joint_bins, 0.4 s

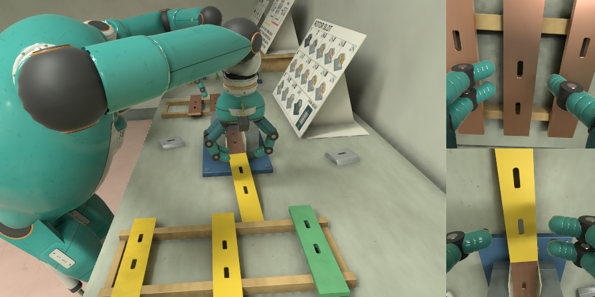R joints 76 98 -42 120 -73 84 49, 419 -315 79, 1 14 -99, -100 7 0, 48, tips 0 -34 133, 12 31 131, -12 31 130. L joints 95 75 -58 121 -84 94 -117, 431 208 63, 0 0 -100, -99 11 0, 49, tips 0 34 145, 12 -32 147, -12 -32 147. Torso joints 402. Base. Camera 305 -941 401, 11 90 -43, 99 -15 -5

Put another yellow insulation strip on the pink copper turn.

118 137 127 124 135 115 109 98 128 129 127 128 128 128 128 128 128 128 128 128 128 128 128 128 100 128 128 128 128 128 128 128 128 128 128 128 128 128
